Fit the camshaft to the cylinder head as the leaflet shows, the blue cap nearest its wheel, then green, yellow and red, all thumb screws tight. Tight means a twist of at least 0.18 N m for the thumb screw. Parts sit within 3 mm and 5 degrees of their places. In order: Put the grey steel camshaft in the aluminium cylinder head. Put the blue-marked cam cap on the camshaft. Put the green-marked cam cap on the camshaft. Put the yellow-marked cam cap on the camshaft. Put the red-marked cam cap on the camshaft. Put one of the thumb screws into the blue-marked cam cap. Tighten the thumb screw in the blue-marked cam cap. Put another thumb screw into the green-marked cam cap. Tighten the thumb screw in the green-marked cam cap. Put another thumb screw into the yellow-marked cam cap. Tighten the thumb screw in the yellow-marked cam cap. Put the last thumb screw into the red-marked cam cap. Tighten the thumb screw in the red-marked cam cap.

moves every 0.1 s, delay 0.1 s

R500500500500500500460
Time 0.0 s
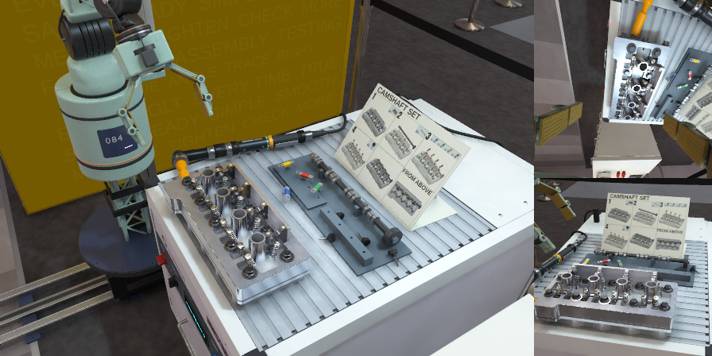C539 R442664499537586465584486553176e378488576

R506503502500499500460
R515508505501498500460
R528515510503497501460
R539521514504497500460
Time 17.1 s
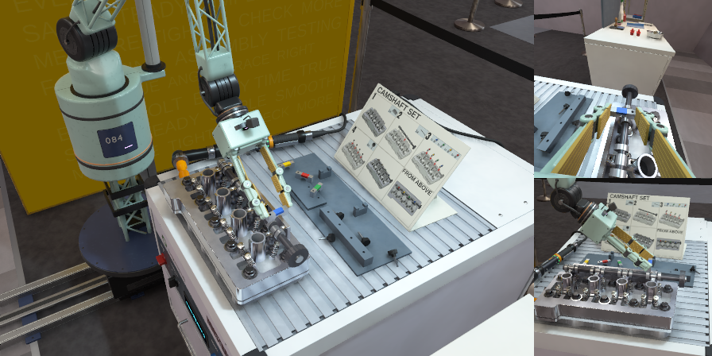C539 R503700467541563434415500447058e447532539

R500509497
R500505500500501500500
hold
hold
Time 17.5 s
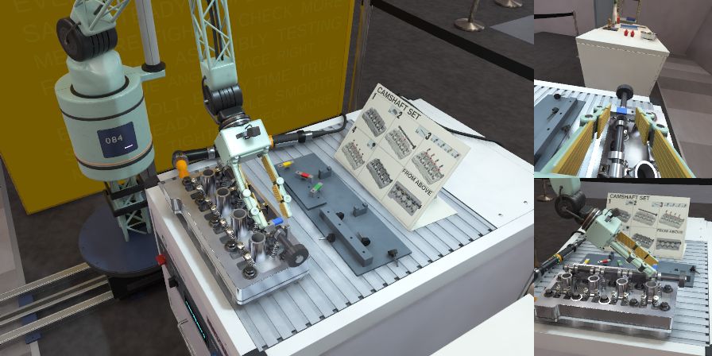C539 R503704464539561431413499450058e450536537

R500502500
R500503500
R500504500
R500504500
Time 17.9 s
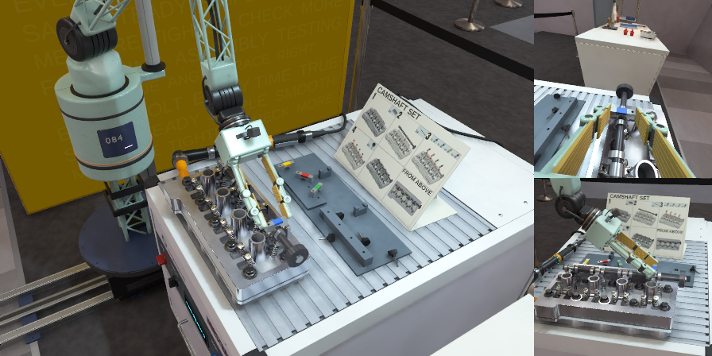C539 R503704464539562431413499450058e451537537

hold
R500501500
hold
hold
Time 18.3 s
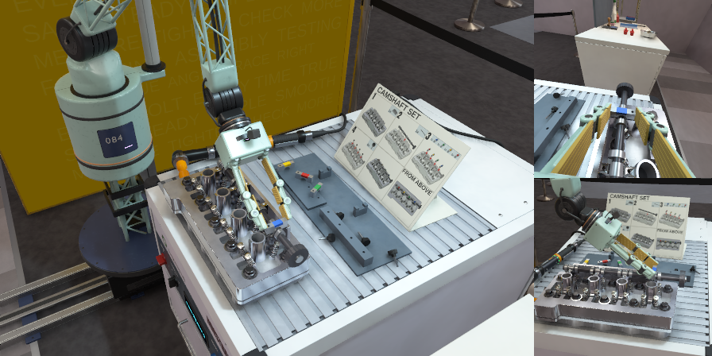C539 R503705464539562431413499450058e451538537

R500503500
R500505500
hold
hold
hold
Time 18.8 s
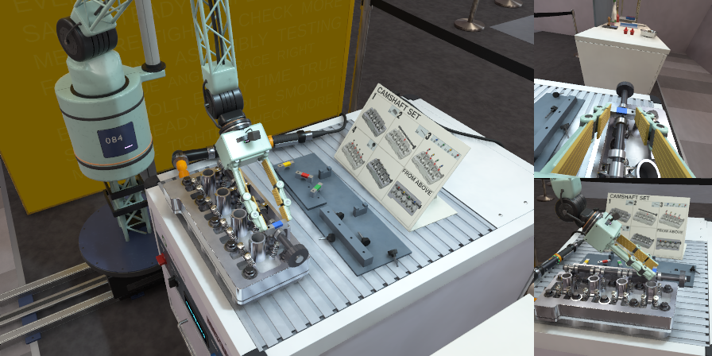C539 R503707464539561431413499450058e452539536

R500501500500500500510
hold
hold
hold
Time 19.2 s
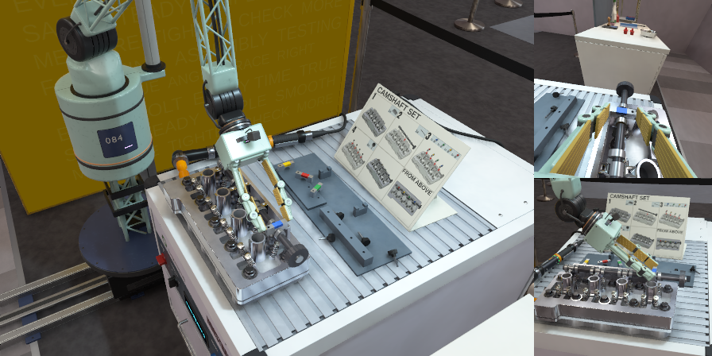C539 R503707464539561431413499450069e452539536

hold
hold
R498490504
R497482511
R502481526501497500500
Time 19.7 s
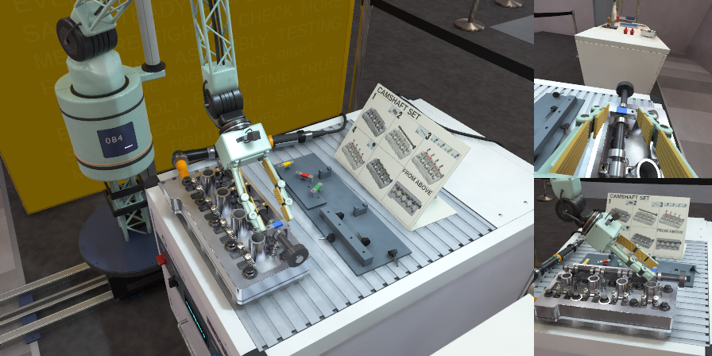C539 R503706464539561431413499450069e452538537

R512491540502494501513
R520499548503492503500
R523504551504491504500
R524508550505490503500
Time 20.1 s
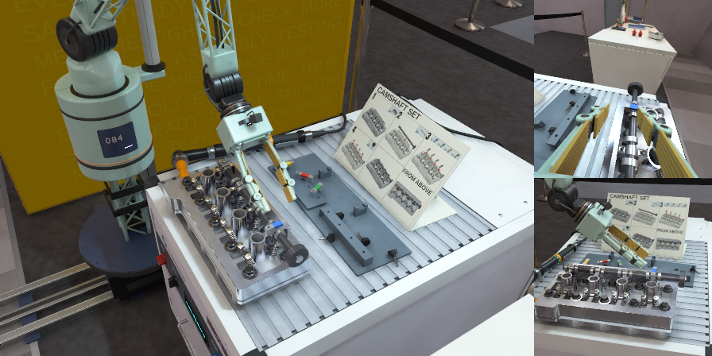C539 R506701479543563435417499444072e451531546

R524509550506490503500
R524509551506490503500
R525509551506489503500
R525509551505489503500
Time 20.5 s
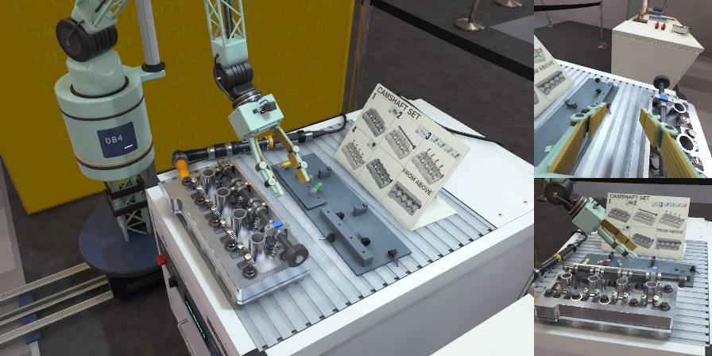C539 R516704499547569445424499435082e456530557

R525510550505489504500
R526512550505489504500
R525516548506490504500
R523524544506490504500
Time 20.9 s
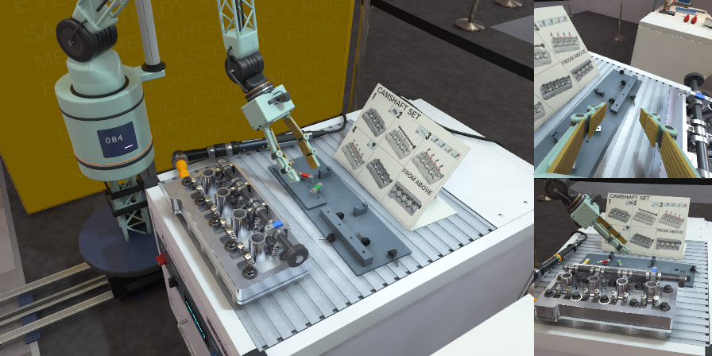C539 R525708517550573454433499426082e461530567

R521531538505491504500
R517537526504493504500
R511537515504496504500
R506530505503497503500
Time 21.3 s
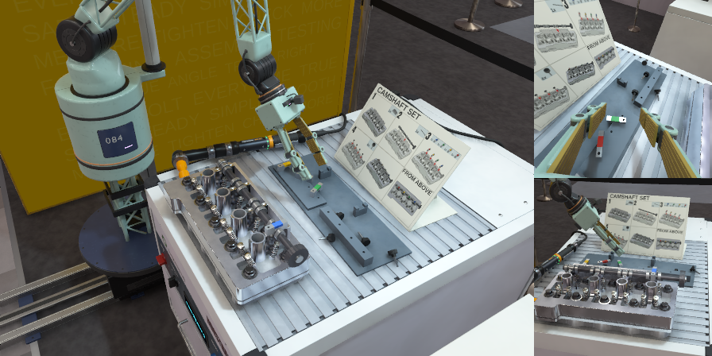C539 R534718534550579463442499419082e470537573

R502521501
R501509499502499500500
hold
R500500500
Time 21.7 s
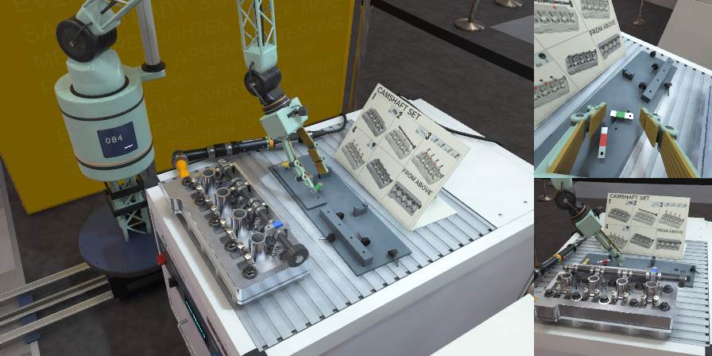C539 R536729536548582467444499417082e475544571

R500500501500500500500
R500501500
hold
R500501499
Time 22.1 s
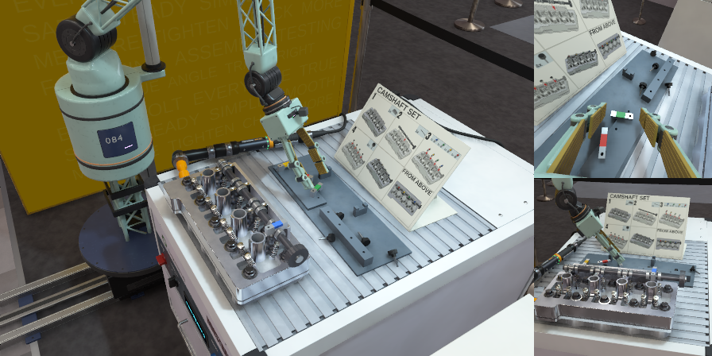C539 R536729536548582468444500417082e475544570

R501506499
R503512498500499501500
R504517498
R504516498499499500500
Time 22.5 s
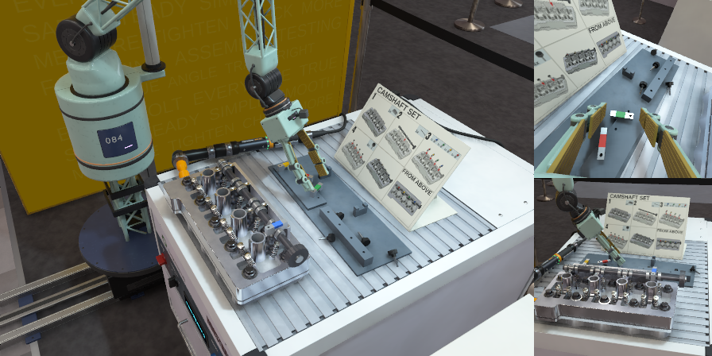C539 R537732535547582468445499417082e477546570

R503513498
R503510498
hold
hold
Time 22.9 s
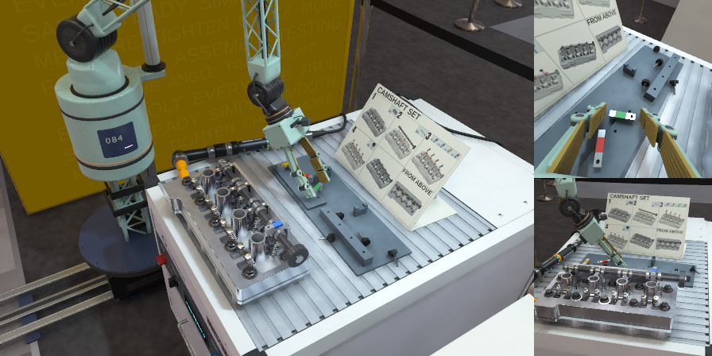C539 R538737535547582468445499416082e480551568

R500500500
R500500500500500500460
R500501500500500500460
R500500500500500500460
R500500500500500500460
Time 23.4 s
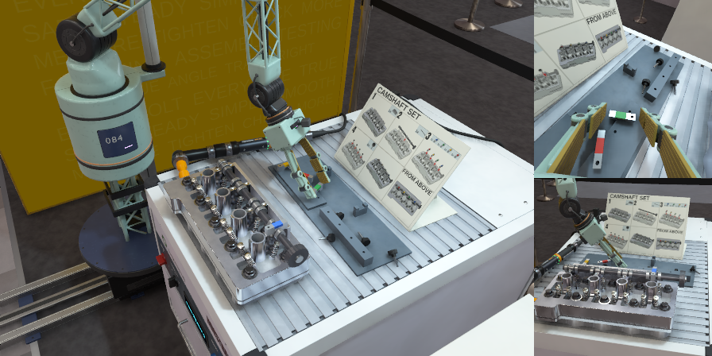C539 R539738534548582468445499416080e481552568

R500500500500500500460
R500500500500500500490
R500500500500500500490
R500500500500500500490
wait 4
R500489500500500499500
R499476500500500498500
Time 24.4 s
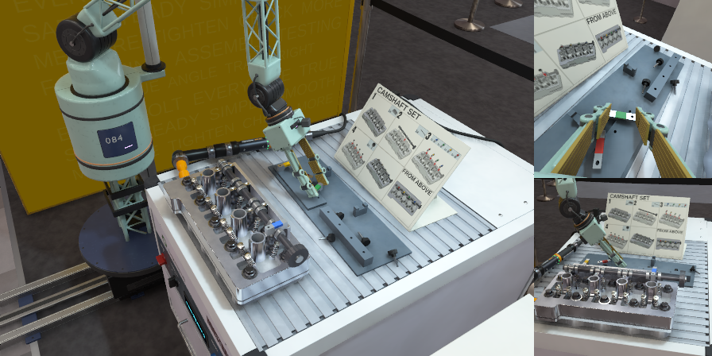C539 R539738534548582468445499416059e481552568

R498459499499501497500
R497450497499502497500
R493446493499503497500
R489446488499504497500
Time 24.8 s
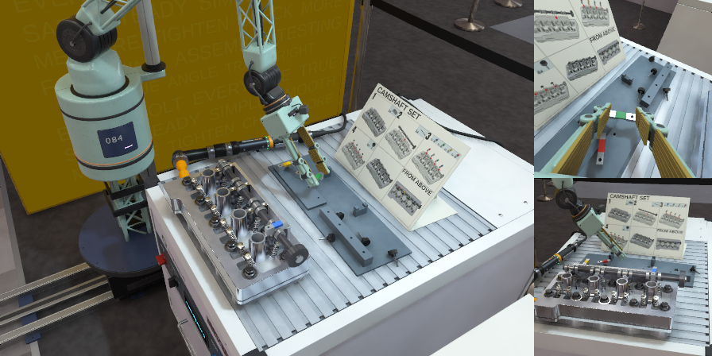C539 R538723534550579466444500417059e472540570

R482452480499506498500
R476459472499508498500
R469473464500509500500
R465484460500510501500
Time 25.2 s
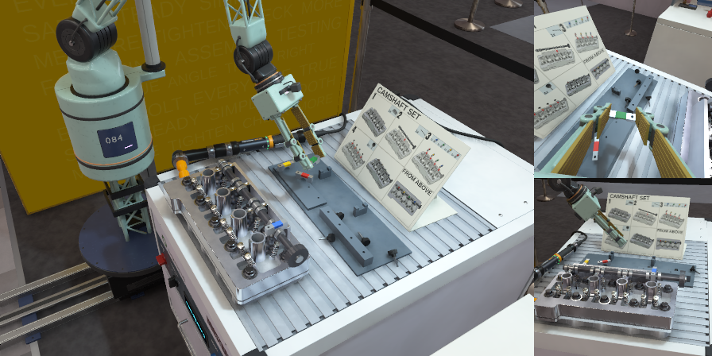C539 R531703527551577462438502421059e457525571

R463493457501511502500
R462498457501512502500
R461500456501513502500
R461501456501513503500
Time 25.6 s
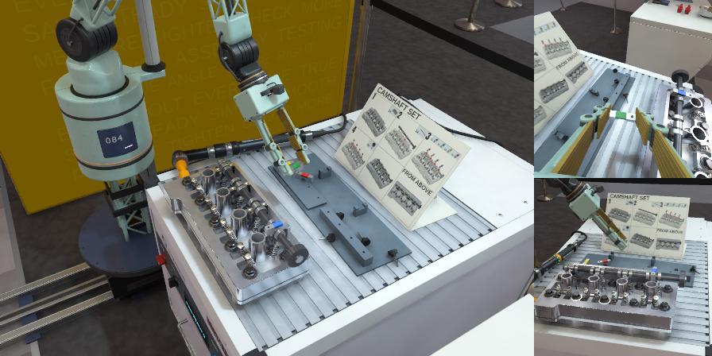C539 R516699510544579457428503431059e446520563

R461501456501513503500
R462502456501512503500
R465504460500511502500
R470506466500509502500
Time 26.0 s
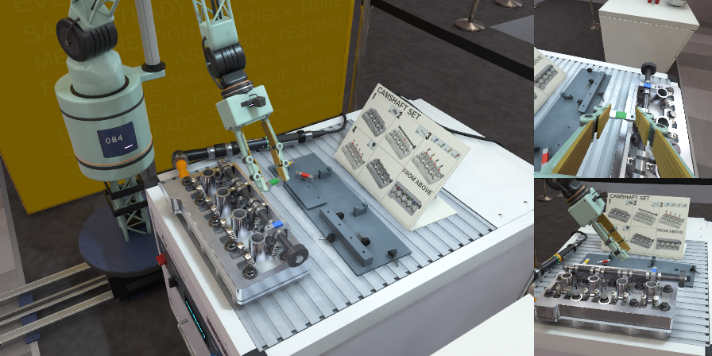C539 R503699495536581454419503442059e439518554

R481510479500506502500
R491512490
R498510497
R500505499499501501500
